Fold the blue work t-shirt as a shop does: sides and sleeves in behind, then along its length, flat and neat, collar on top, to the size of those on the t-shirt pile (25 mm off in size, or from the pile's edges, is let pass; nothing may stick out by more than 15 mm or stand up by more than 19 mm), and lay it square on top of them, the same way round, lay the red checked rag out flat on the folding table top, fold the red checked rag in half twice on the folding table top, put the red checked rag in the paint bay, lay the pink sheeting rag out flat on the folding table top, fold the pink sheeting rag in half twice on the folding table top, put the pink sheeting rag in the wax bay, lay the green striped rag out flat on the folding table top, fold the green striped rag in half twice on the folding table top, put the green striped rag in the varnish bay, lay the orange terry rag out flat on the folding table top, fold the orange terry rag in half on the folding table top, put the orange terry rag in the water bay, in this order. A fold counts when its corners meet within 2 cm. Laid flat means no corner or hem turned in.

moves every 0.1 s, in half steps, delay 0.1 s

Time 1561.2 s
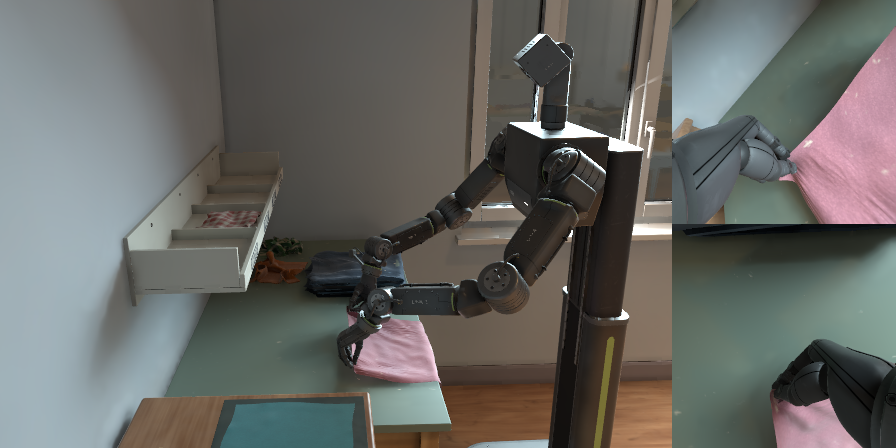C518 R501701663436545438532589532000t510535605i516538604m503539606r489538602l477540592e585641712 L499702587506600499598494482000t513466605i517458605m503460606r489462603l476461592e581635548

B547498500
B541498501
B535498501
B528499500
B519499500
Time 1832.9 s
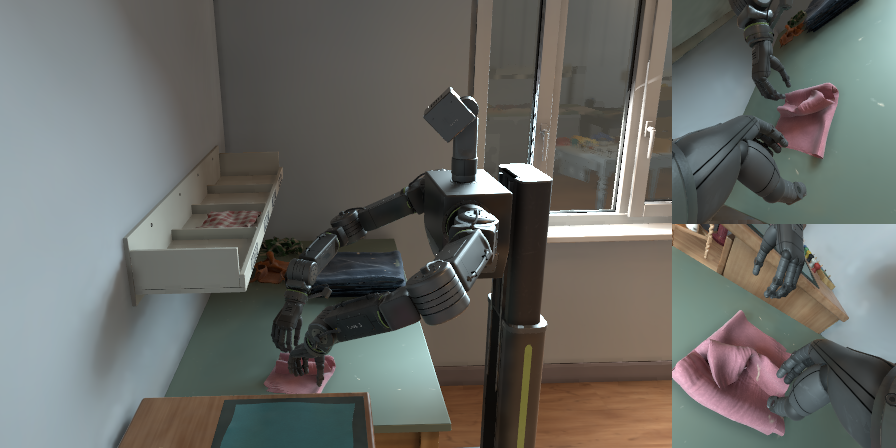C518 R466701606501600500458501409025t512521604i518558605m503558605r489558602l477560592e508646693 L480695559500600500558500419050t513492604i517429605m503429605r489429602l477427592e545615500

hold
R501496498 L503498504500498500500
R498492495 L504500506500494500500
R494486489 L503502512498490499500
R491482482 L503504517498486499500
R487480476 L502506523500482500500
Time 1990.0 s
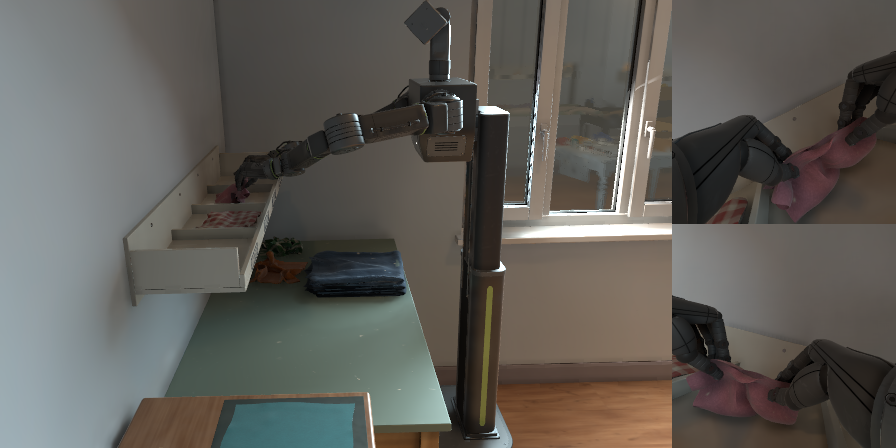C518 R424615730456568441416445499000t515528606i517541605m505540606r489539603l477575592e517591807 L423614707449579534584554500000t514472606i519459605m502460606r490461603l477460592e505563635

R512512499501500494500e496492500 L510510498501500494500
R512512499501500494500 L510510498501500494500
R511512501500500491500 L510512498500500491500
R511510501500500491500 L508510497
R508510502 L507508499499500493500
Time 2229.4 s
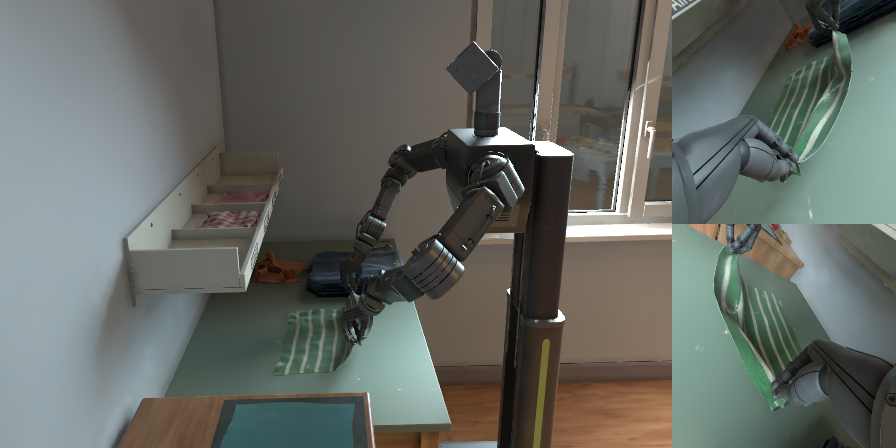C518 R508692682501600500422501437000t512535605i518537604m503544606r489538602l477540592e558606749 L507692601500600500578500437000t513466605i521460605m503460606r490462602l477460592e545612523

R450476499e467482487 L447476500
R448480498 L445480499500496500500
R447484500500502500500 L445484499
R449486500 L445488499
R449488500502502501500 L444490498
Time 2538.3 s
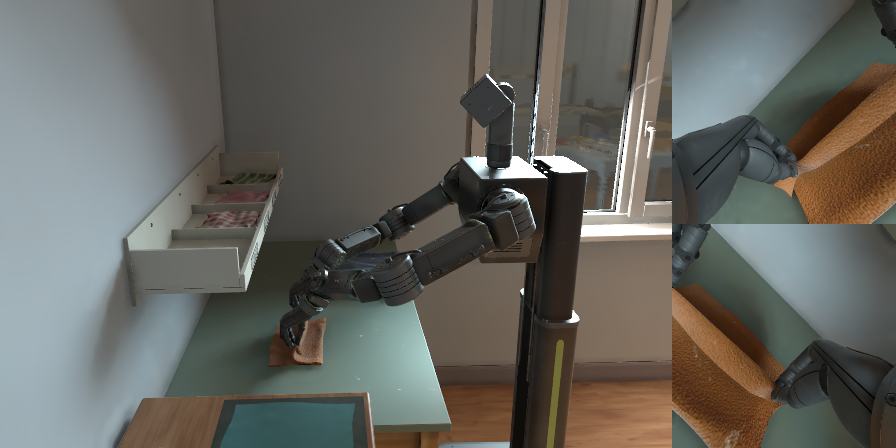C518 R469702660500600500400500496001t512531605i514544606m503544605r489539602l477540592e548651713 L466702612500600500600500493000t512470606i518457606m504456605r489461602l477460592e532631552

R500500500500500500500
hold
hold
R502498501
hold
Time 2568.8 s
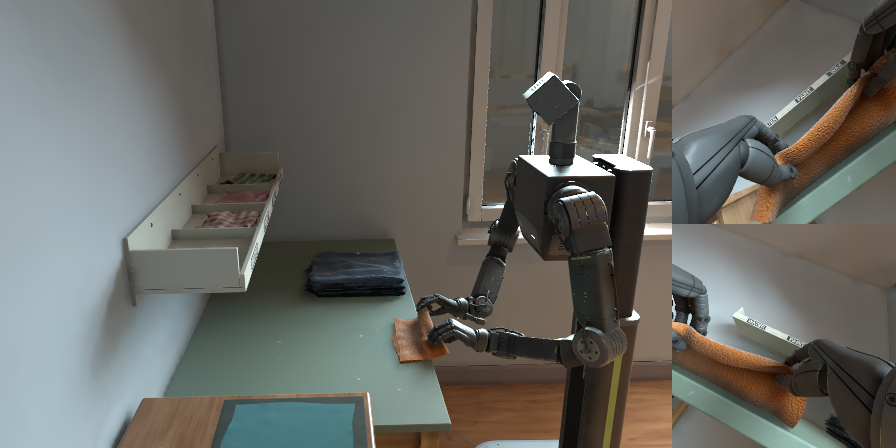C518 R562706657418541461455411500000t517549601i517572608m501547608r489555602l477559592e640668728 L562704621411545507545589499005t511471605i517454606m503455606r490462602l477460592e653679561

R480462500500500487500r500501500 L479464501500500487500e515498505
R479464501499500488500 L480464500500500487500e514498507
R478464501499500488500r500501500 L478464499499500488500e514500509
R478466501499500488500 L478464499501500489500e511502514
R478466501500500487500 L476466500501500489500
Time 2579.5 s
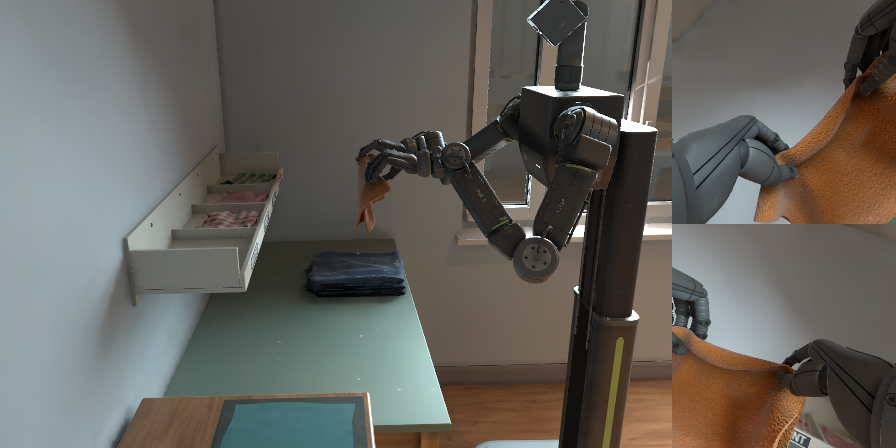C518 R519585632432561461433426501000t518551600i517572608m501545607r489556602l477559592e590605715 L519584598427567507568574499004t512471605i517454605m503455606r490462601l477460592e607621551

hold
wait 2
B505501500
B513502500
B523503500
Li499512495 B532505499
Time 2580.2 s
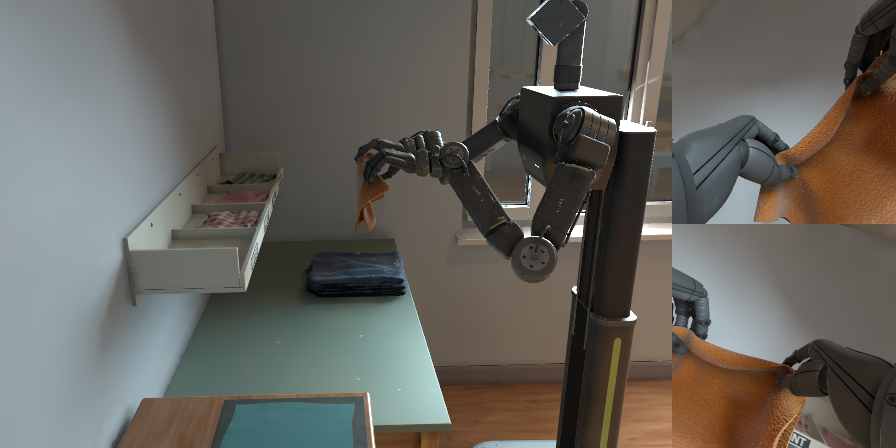C518 R514584632431561461433426501000t518551600i517572608m501545607r489556602l477559592e585605714 L514584597426567507567574499004t512471605i517454605m503455606r490462601l477460592e602621551

B540506499
B546507499
B550508499
B553509499
B554509499
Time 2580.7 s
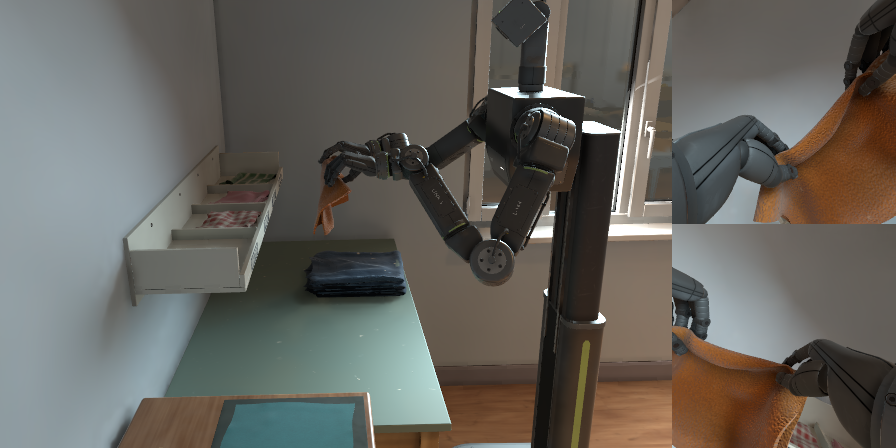C518 R487585629431561461433426501000t518550600i517572608m501545607r489556602l477559592e560605711 L486584594427567508568574499004t512471605i517454605m503455606r490462601l477460592e577621548

B553508499
B550507499
B546507500
B540506500
B532505499
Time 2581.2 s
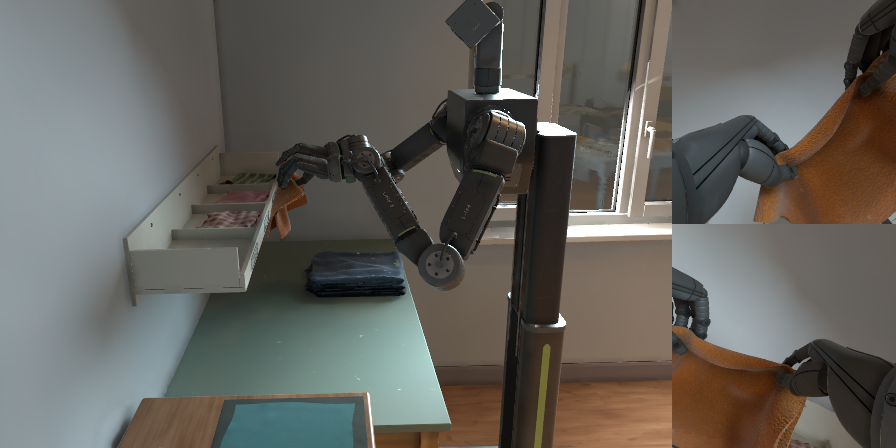C518 R464585626432562461433426501000t518550600i517572608m501545607r489556602l477559592e535605708 L463585591427568508568574498004t512471605i517454605m503455606r490462601l477460592e551621544

B523504499
R508496502 B514503500
hold
hold
hold
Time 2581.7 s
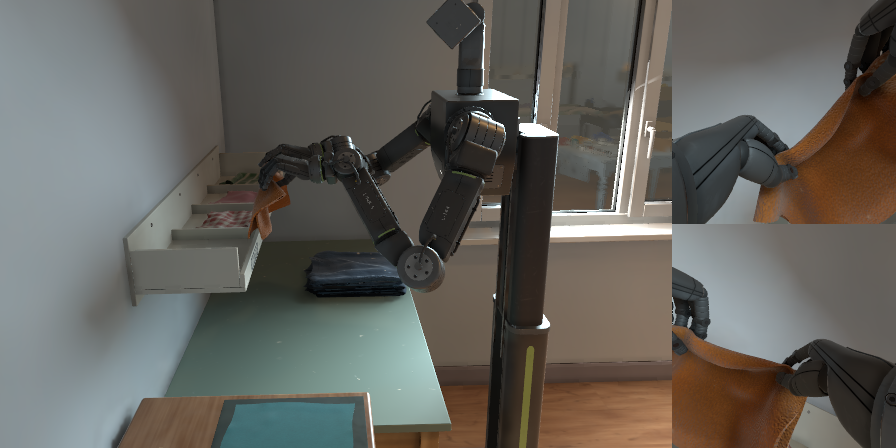C518 R458585625431561461433426501000t518550600i517572608m501545607r489556602l477559592e529605707 L458584590426567508567574498004t512471605i517454605m503455606r490462601l477460592e545621543

hold
hold
hold
hold
hold
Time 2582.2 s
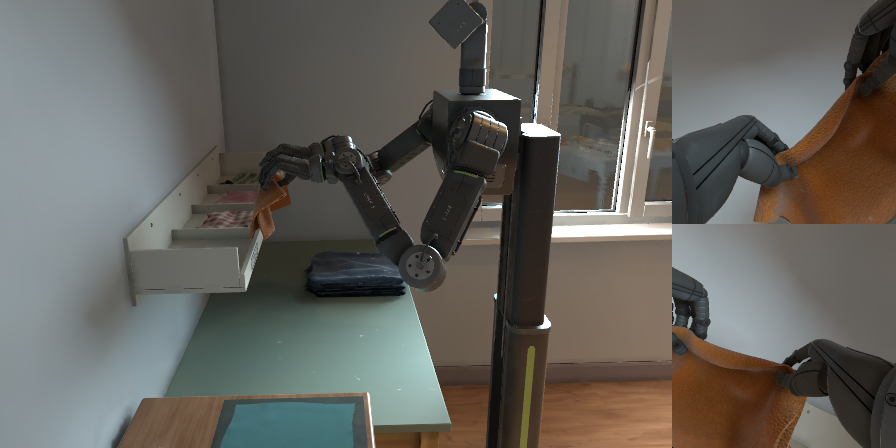C518 R457585625431562461433426501000t518550600i517572608m501545607r489556602l477559592e528605707 L457585590427567508568574498004t512471605i517454605m503455606r490462601l477460592e544621543

hold
hold
hold
hold
hold
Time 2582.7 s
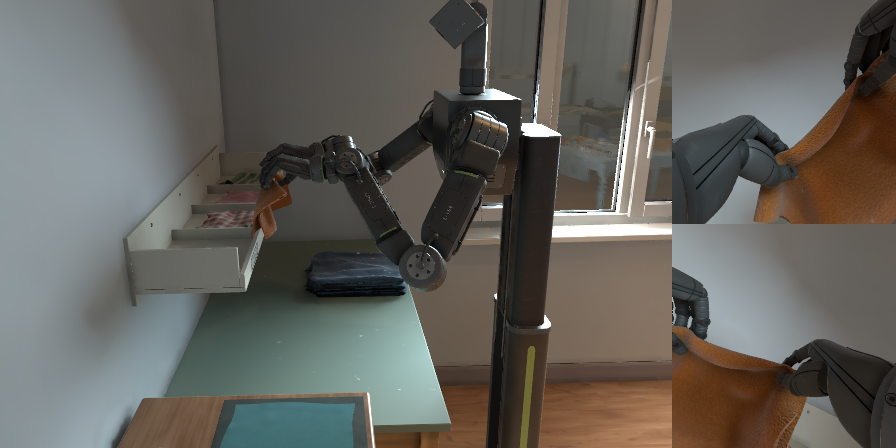C518 R457585625431561461433426501000t518550600i517572608m501545607r489556602l477559592e529605707 L457584590427567508568574498004t512471605i517454605m503455606r490462601l477460592e544621543

hold
hold
hold
hold
hold
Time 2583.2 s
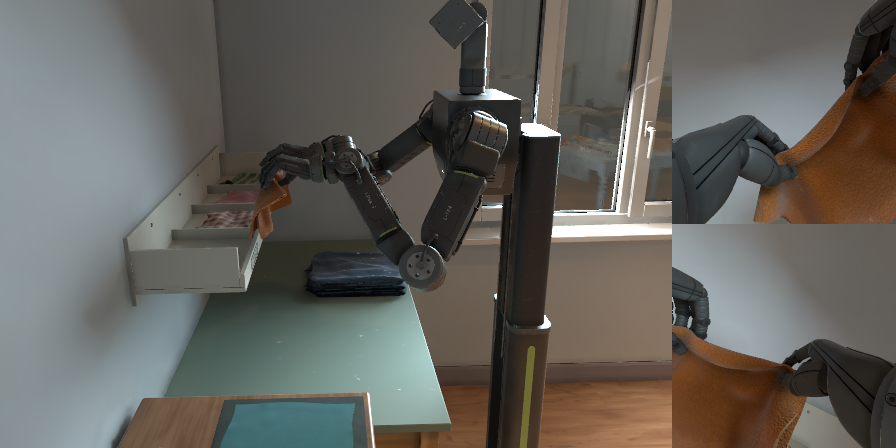C518 R457585625431561461433426501000t518550600i517572608m501545607r489556602l477559592e529605707 L457584590427567508567574498004t512471605i517454605m503455606r490462601l477460592e544621543

hold
hold
hold
hold
hold
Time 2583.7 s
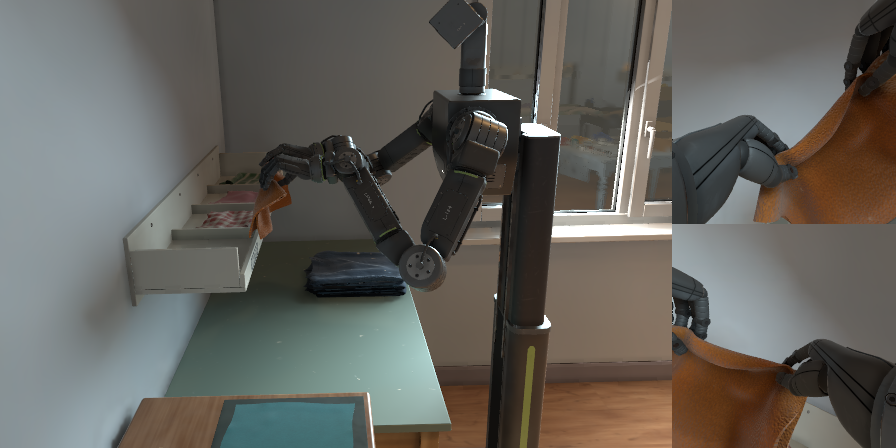C518 R457585625431561461433426501000t518550600i517572608m501545607r489556602l477559592e529605707 L457584590427567508568574498004t512471605i517454605m503455606r490462601l477460592e544621543

R499498497 L499498497
R494498495 L494500495
R485498491 L483498490
R476498489 L475498486
R467498485 L466498482
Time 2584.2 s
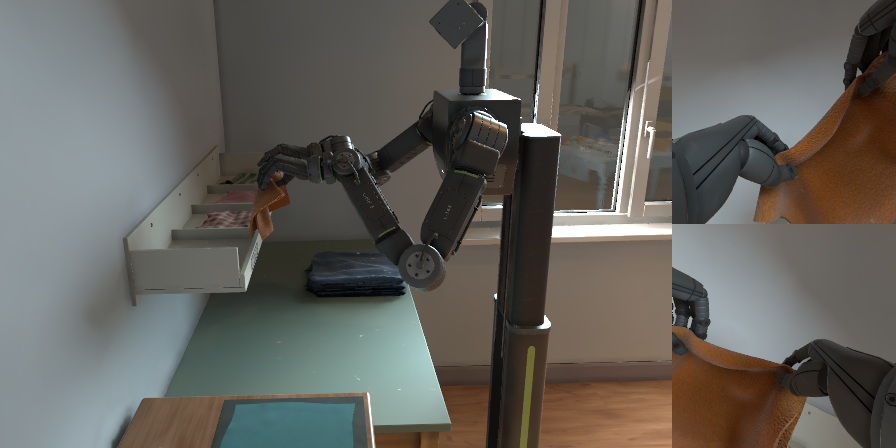C518 R455585624431562461433426501000t518550600i517572608m501545607r489556602l477559592e527604705 L455584589427568508568574498004t512471605i517454605m503455606r490462601l477460592e543620543

R460498481 L459498479499498502500
R455498479 L455498479
R454498481 L455498479
R456498482 L456500482
R455498483e478484476 L456502482
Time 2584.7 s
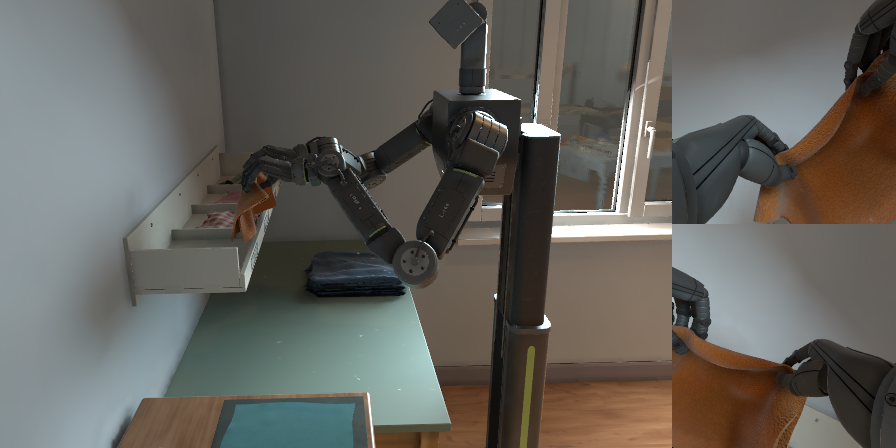C518 R445585619432562461433426501000t518550600i517572608m501545607r489556602l477559592e523603700 L445585585426567507567574499004t511471605i517454605m503455606r490462601l477460592e540618542

R455500483 L455500483
R453500487 L453498482
R451500486 L452498484
R450500488 L452500484
R451500486 L454502485
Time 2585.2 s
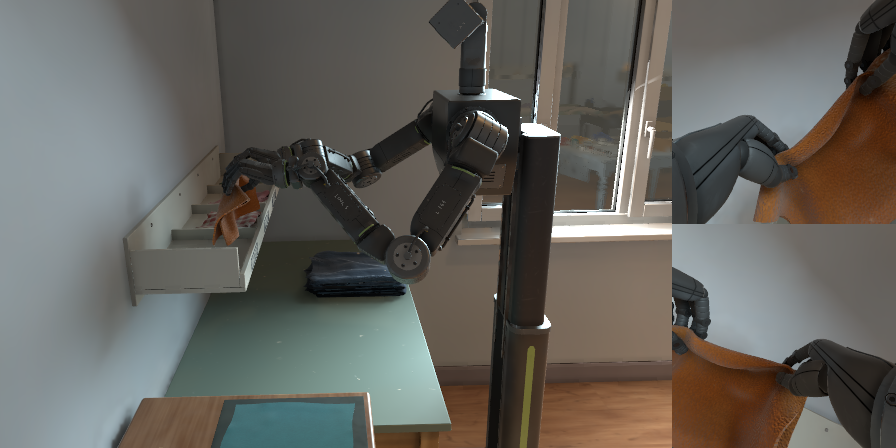C518 R434586616432562461433426501000t518550600i517572608m501545607r489556602l477559592e519600694 L434585581426567507567574499004t512471605i517454605m503455606r490462601l477460592e535614542

R453502487500500500500 L454502485
R453502487 L452502489501500498500
R453502491 L450504490
R452504493498500499500 L449506492
R450506494499500497500e480474473 L450508494
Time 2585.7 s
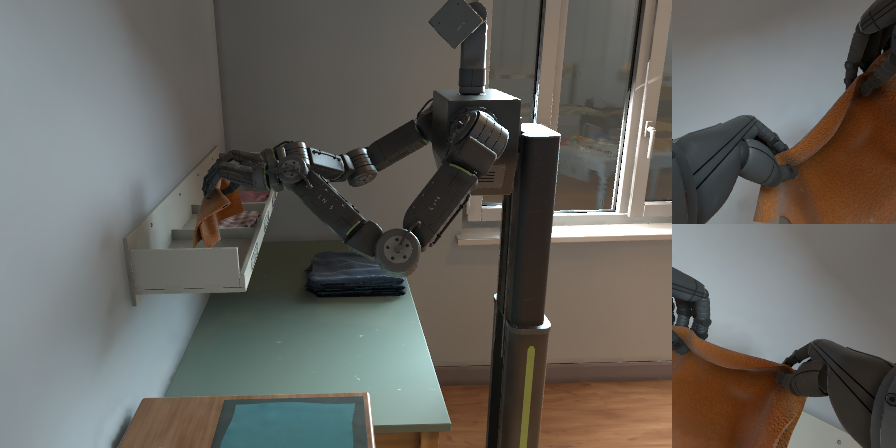C518 R424587613432562461432426501000t518550600i517572608m501545607r489556602l477559592e516597687 L423586578427568507568573499004t511471605i517454605m503455606r490462601l477460592e530611543

R451506497 L451508497498500499500
R452508500 L452508500
R451506501 L451506501
R450506503 L451506501501500498500
R450506503499500497500 L452506504
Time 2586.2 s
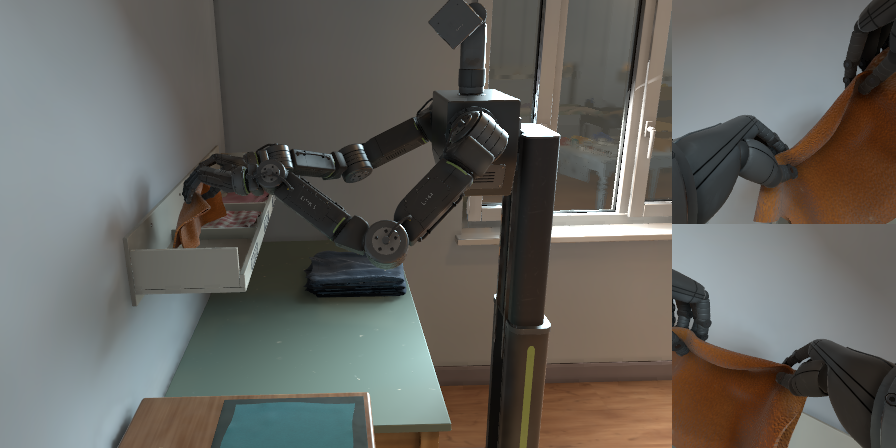C518 R412589612433563461432427501000t518550600i517572608m501545607r489556602l477559592e512592682 L412588577428569507569573499004t511471605i517454605m503455606r490462601l477460592e524607546

R450508503 L452508504501500498500
R452512504 L454512505
R458520505 L456518504
R469526505 L467524504
R480530504 L480528504
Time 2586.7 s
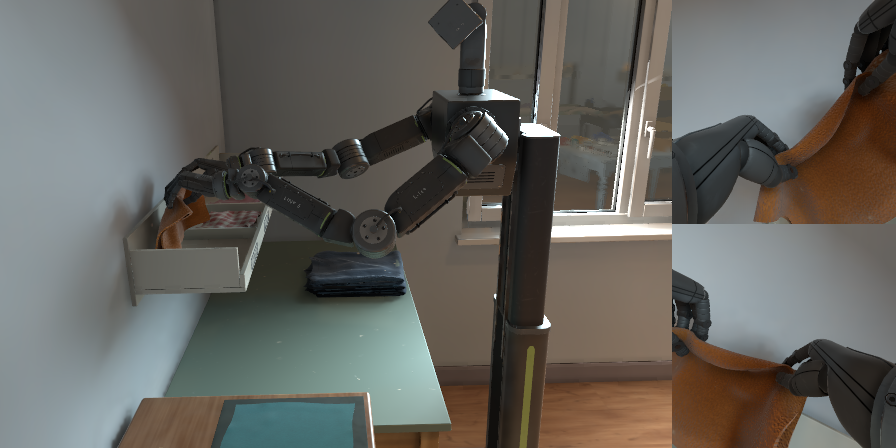C518 R403593612434563460431428501000t518550600i517572608m501545607r489556602l477559592e510587674 L402592578428569507569572499004t511471605i517454605m503455606r490462601l477460592e519602551

R492526503 L492526503
R498520504 L500520504
L503512504
R503504504 Le496494500
hold
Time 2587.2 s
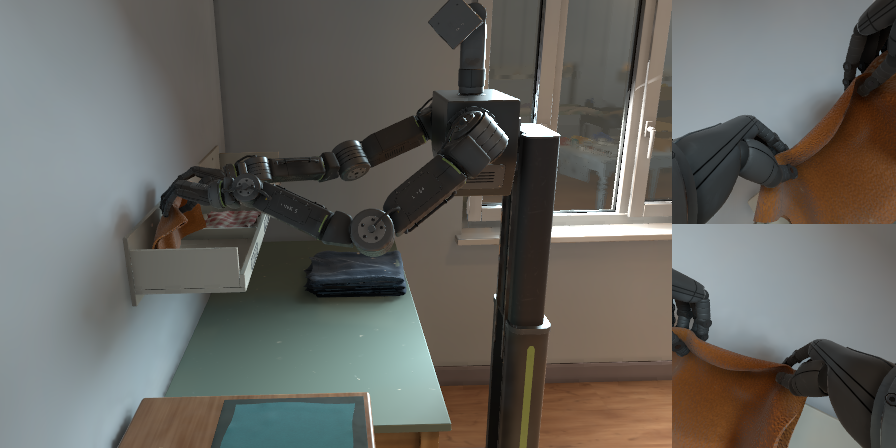C518 R402596612434563460431428501000t518550600i517572608m501545607r489556602l477559592e510588671 L401596578428569507569572499004t511471605i517454605m503455606r490462601l477460592e519603552

hold
hold
hold
hold
hold
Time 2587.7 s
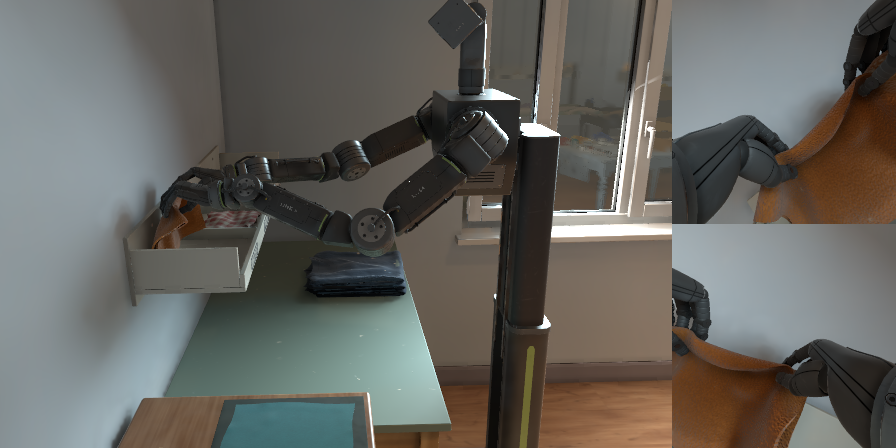C518 R402596612434563460431428501000t518550600i517572608m501545607r489556602l477559592e510588670 L401596578428569507569572499004t511471605i517454605m503455606r490462601l477460592e519603552

R505494504 L505496503
hold
hold
hold
R505498503
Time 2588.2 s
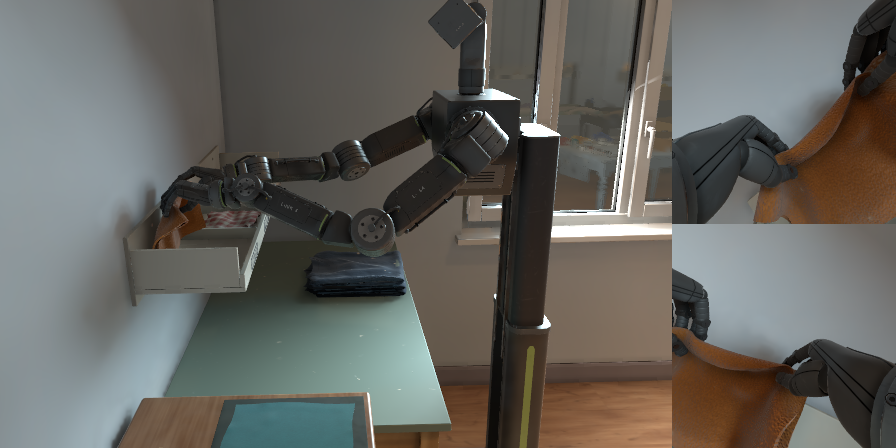C518 R402596613434563460431428501000t518550600i517572608m501545607r489556602l477559592e510588671 L402596578428569507569572499004t511471605i517454605m503455606r490462601l477460592e519603552

hold
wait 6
R505500503 L504500502
R505502503 L504502500498498499500
R508508502 L504506500
R510512502 L507510499
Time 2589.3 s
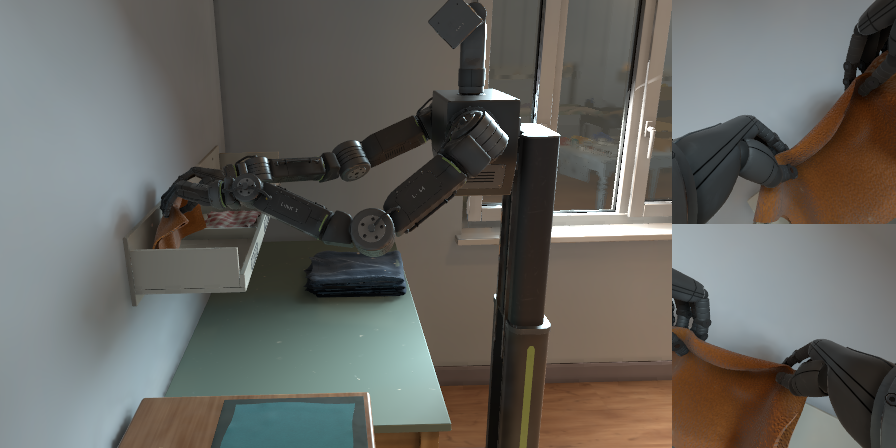C518 R402597613434563460431428501000t518550600i517572608m501545607r489556602l477559592e510589671 L402596578428569506569572499004t511471605i517454605m503455606r490462601l477460592e519603552

R514516502 L510516498501500498500
R517518501501502498500 L512518499
R522518501 L518516500499500497500
R523514502 L522514499
R528510502499500497500e506514516 L527512499
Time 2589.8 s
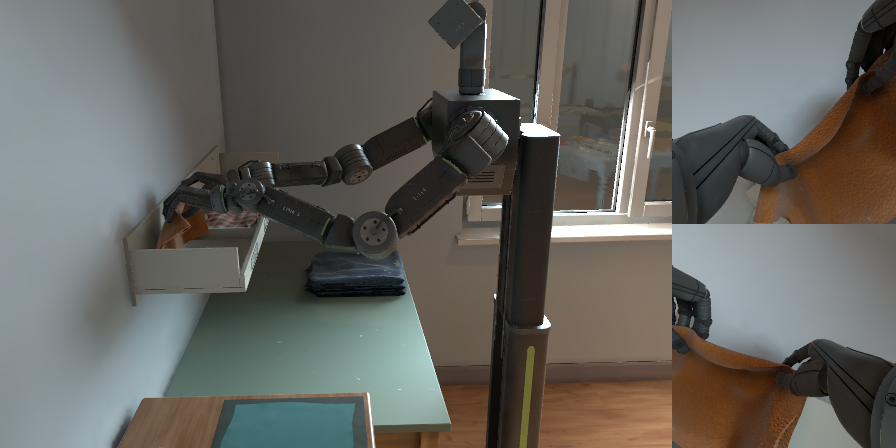C518 R404601612434564461430428501000t518550600i517572608m501545607r489556602l477559592e512593672 L403600578429570506570571499004t511471605i517454605m503455606r490462601l477460592e521605551

R529508500e505512518 L529508500501500498500
R530508503e506512520 L529508500
R530510501499500497500 L527508499501500498500
R530510501 L527510499499500497500
R529512500500500496500 L527510499500500496500
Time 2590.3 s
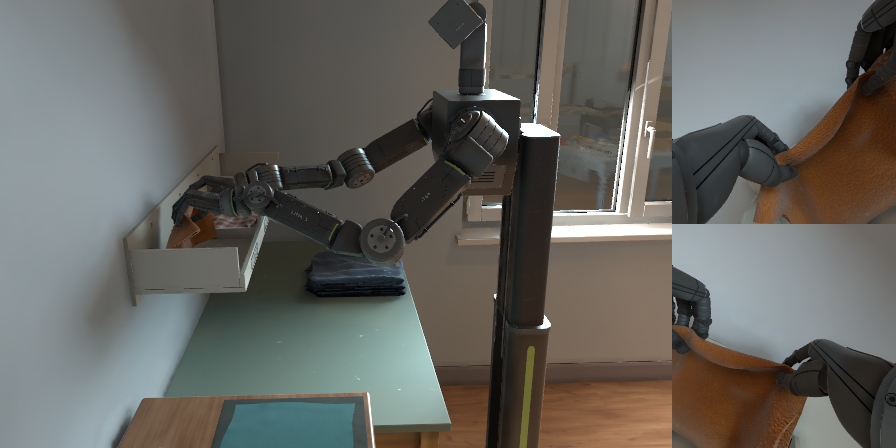C518 R410603612435565461429429501000t518550600i517572608m501545607r489556602l477559592e514596677 L409602577430571506571570499004t512471605i517454605m503455605r490462601l477460592e525609549

R529512500 L529512500500500496500
R527512499500500496500 L529512500500500496500
R526512501500500496500 L529512500500500496500
R526512501498500495500 L527512499500500496500
R526514501499500493500 L526514501499500493500
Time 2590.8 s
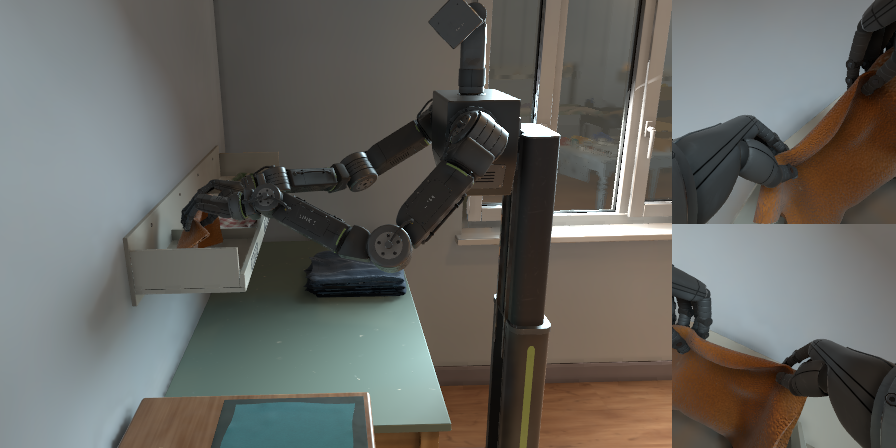C518 R415606612437567461427432501000t518550600i517572608m501545607r489556602l477559592e516599679 L414605577432573506573568499004t512472605i517454605m503455605r490462601l477460592e529611547

R526514501499500493500 L524516500499500493500
R525514503499500493500 L523516502500500491500
R525516503500500491500 L522516501500500491500
R523518502500500491500 L522516501500500491500
R522518501501500489500 L522518501501500489500
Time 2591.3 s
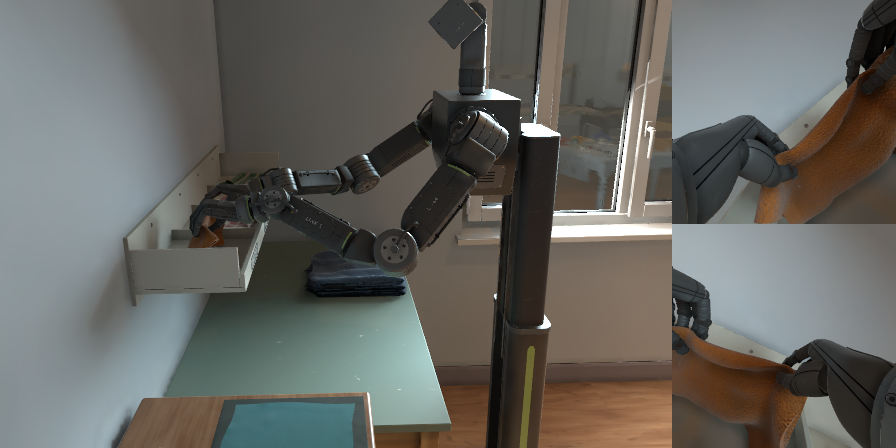C518 R420609612440570461424435501000t518550600i517572608m501545607r489556602l477559592e518602682 L418609577436577506577564499004t512472605i517454605m503455605r490462601l477460592e531613545

R522518501499500488500 L522518499499500488500
R522518501500500487500 L521518499500500487500
R521518503500500487500 L520518500500500487500
R519518502500500487500 L519518502500500487500
R519518502500500487500 L519518502500500487500
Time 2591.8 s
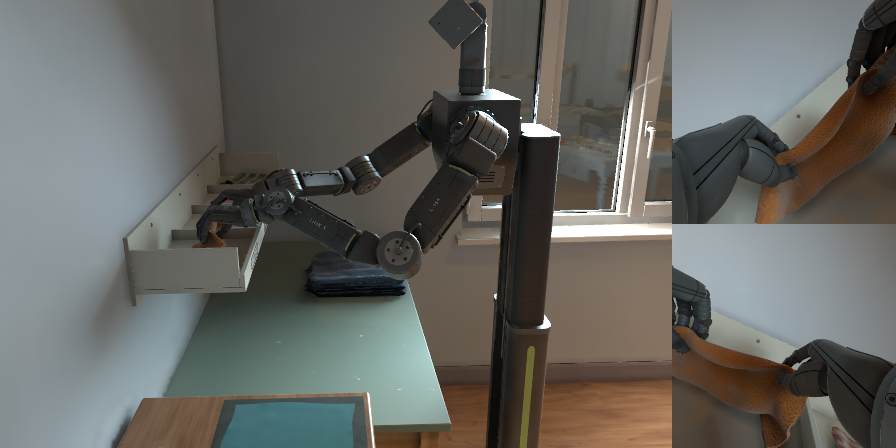C518 R424614612446575461418442501000t518550600i517572608m501545607r489556602l477559592e519602684 L422613577443582506582557499004t512472605i517454605m503455605r490462601l477460592e533613544

R519520502500500485500 L519518502499500484500
R519520502499500484500 L520518500499500484500
R517520501499500484500e495490506 L520518500499500484500
R517518501499500484500 L520520500499500484500m501507497
R515518500499500484500 L518520500500500482500
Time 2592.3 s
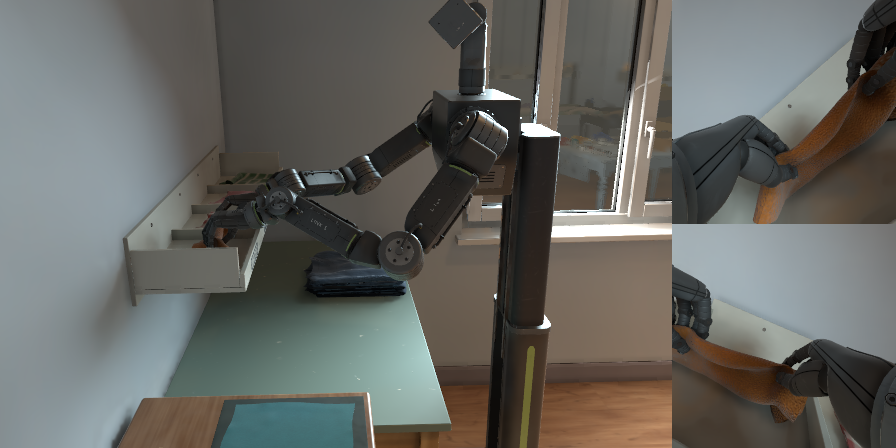C518 R428619612456580460412452502000t518550600i517572608m501545606r489556602l477559592e518602685 L426618577453588505588547499004t512472605i517454605m503455605r490463601l477460592e533613543

R514516502500500485500 L517518501500500485500
R513514501500500487500 L515516500500500487500t503475490
R510512502501500489500 L513512501501500489500
R510508502499500493500 L511508501
R507504503500500496500 L506504501500500496500
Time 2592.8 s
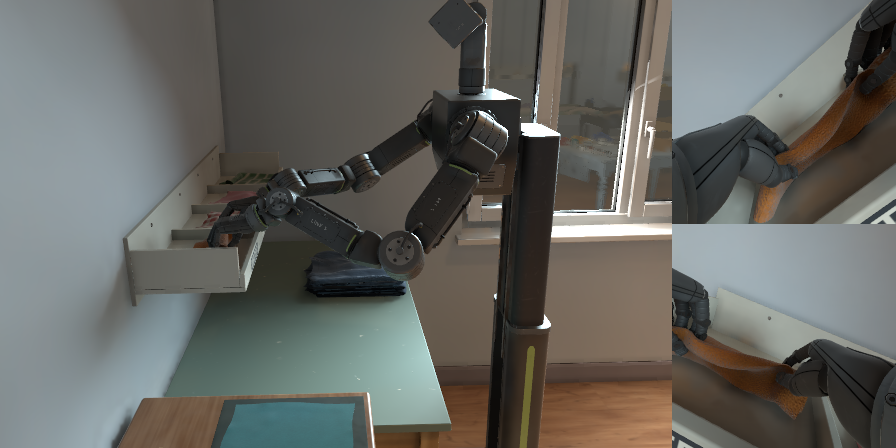C518 R430622612463584460408460501000t518550600i517572608m502545606r489556602l477559592e518601685 L429621577461592506592539499004t512472605i517455605m503456605r490463601l477460592e533613542

R505502503
hold
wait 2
Rt497507496m502491496
Rt496497500i500498499m502497497r500502500l500502500 Lt502484494i501504498m500500499r499494501l499495501
Rt495478504i500495498m501510499r500506500l500505500 Lt501501498i501491500m500489500r498482502l498483501
